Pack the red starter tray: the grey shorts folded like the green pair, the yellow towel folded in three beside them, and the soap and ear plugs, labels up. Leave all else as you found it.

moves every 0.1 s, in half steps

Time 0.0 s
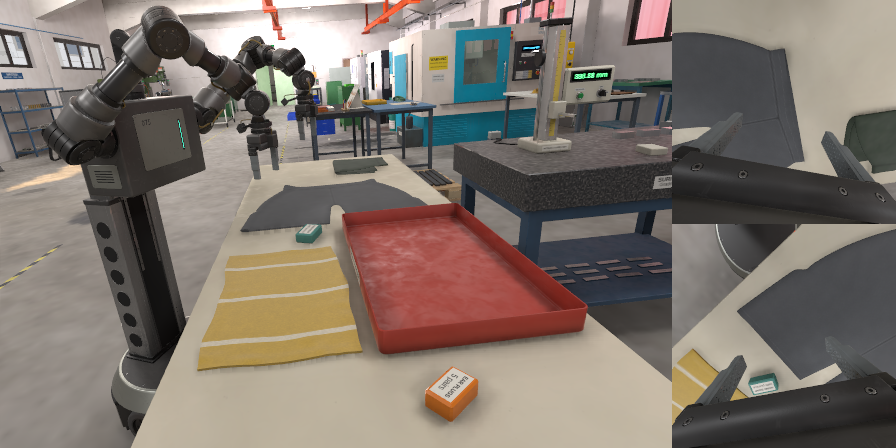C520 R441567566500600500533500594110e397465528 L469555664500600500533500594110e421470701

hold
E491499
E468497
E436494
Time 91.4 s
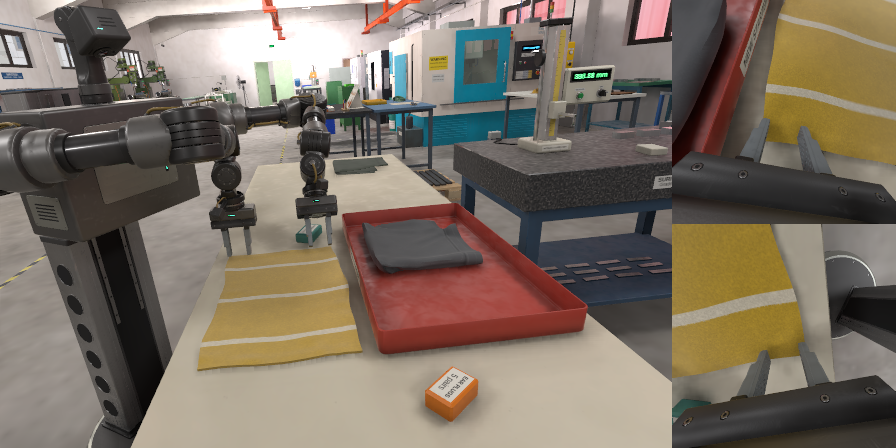C520 R429605497500600500400499490040e434519440 L483603500505582443400500490040e479524598

hold
hold
hold
hold
R502504499 L500504500
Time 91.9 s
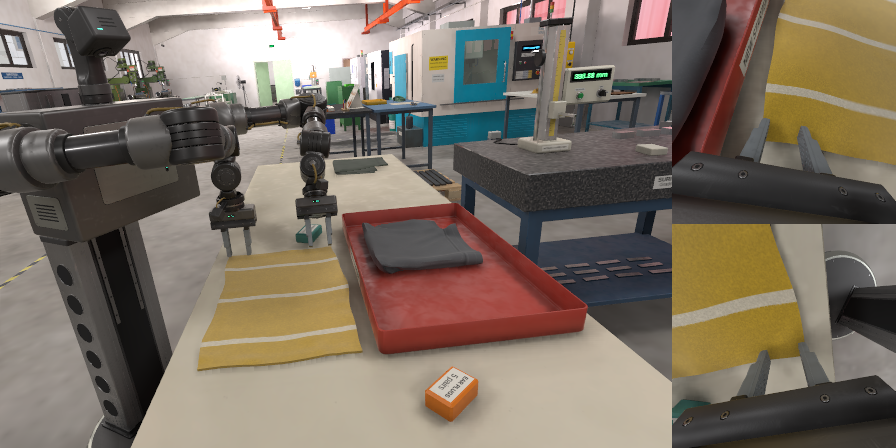C520 R429605497500600500400500490040e434519440 L483603500505582443400500490040e479524598

R502508499 L499508498
R500508500 L499510498
R500508500 L499508498
R500508500 L497508499
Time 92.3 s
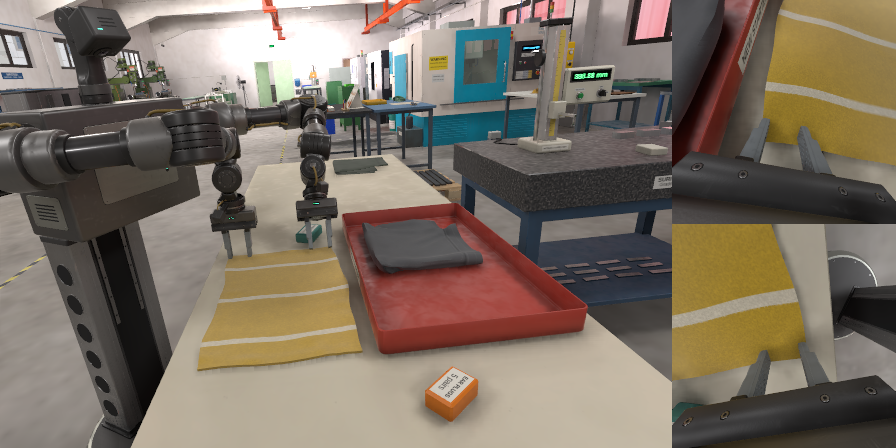C520 R429606497500600500400500490040e434520440 L483605500505582443400500490040e479525597

R501508497 L497508499
hold
L500504500
R500504500 L500504500500500500500
hold
R500504500500502500495 L500504500500500500495
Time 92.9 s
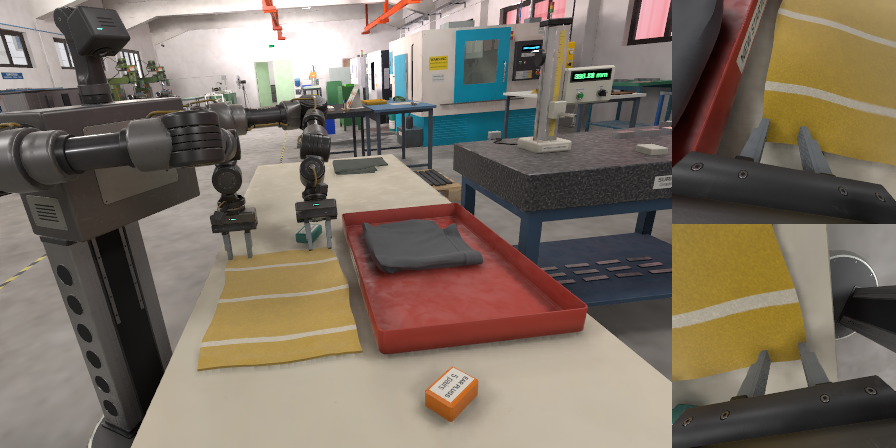C520 R430607497500600500400500490040e434520440 L483605500506582443400500490040e479525597

R502504499 L497504499
R504504498500500500500 L496504500500500500495
R504504500500500500495 L496504500500500500495
R506504499 L496504500
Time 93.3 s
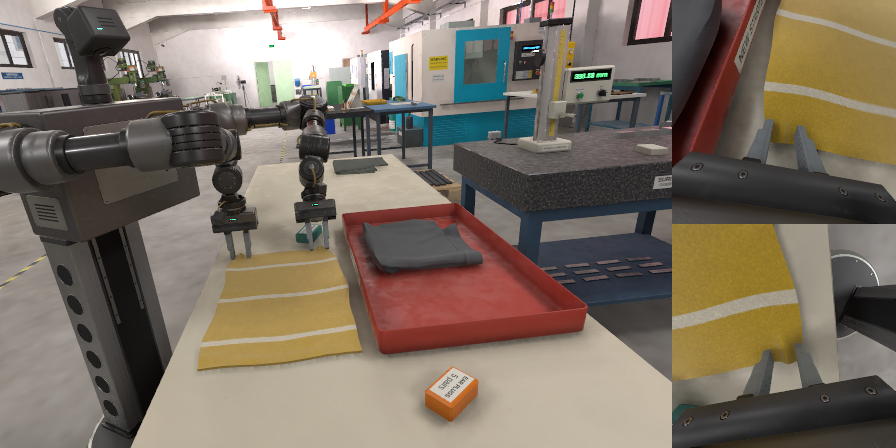C520 R430607497500600500400500491030e434520440 L482605499506582443400500490030e479526597

R504504500500500500495 L496504500501500502495
R504504500 L496504500
R504504500500500500495 L496504500502500499495
R506504499 L496504500
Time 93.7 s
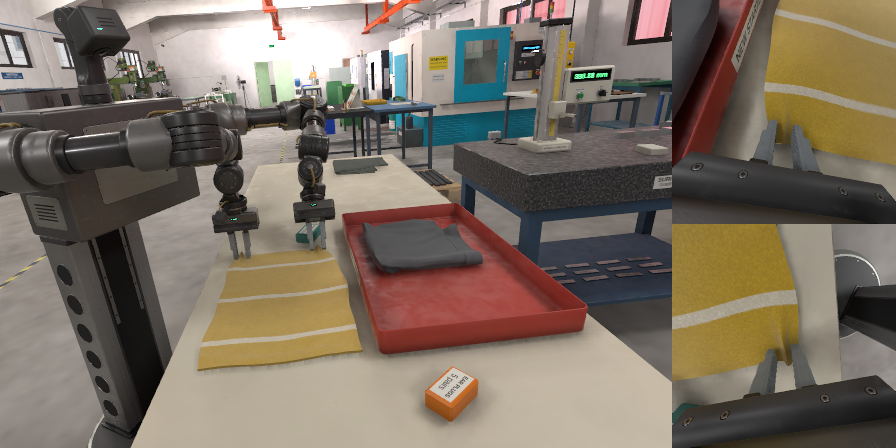C520 R431607497500600500400500491021e434520440 L481605499506582443400500490021e479526597

R504504500501500502495 L496504500500500500495
R506504499 L496504500
R504504500500500500495 L496504500501500502495
R504504500 L496504500
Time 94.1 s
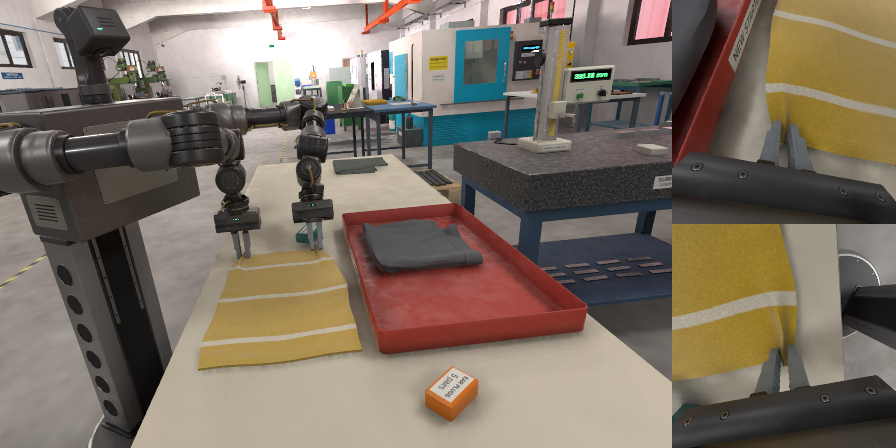C520 R432607497500600500400500491012e434520440 L481605499506582442400500490011e479526597

R504504500500500500497e500510500 L496504500500500500497
R505504502e502512499 L496504500e505496496
R507504501500500500497 L496504500501500502497e505494496
L496504500
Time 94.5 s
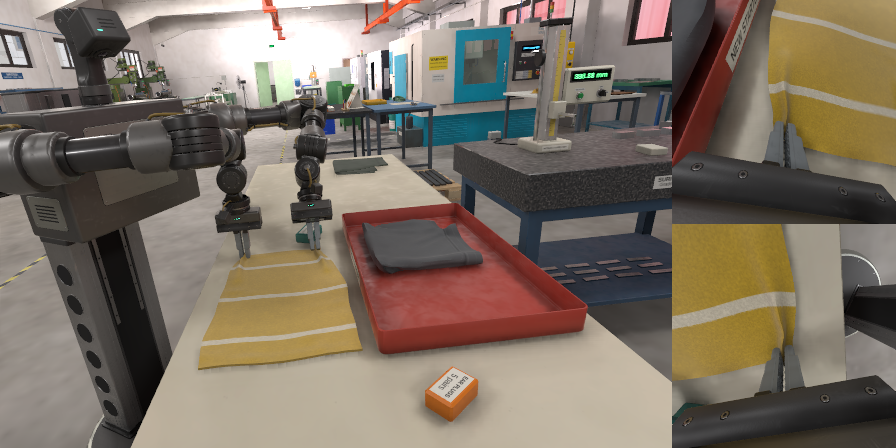C520 R433607497500600500400500491005e434521440 L480605499506581442400500490004e479525597

hold
L498504501
R502504499
L498504501502500499505
hold
